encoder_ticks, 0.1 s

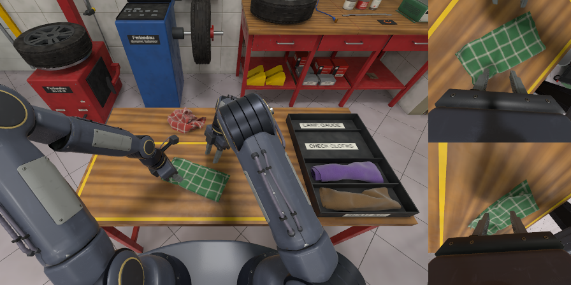R joints -38 70 -40 72 40 70 52, 502 11 82, -28 25 -93, -82 -57 9, 46. L joints 12 35 11 119 -20 20 -41, 418 145 84, 12 -33 -94, -82 -57 10, 46. Torso joints 570. Base. Head 0 52. Camera 49 1 756, 61 0 -79, 0 -100 0
1621,2843,1588,2868,2500,2846,2635,46,2190,2445,2178,3405,1824,2280,1585,46,570,0,0,2048,2049,2641

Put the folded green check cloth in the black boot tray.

1611,2857,1604,2847,2479,2845,2593,51,2083,2438,2086,3454,1821,2194,1702,51,570,0,0,2048,2050,2641
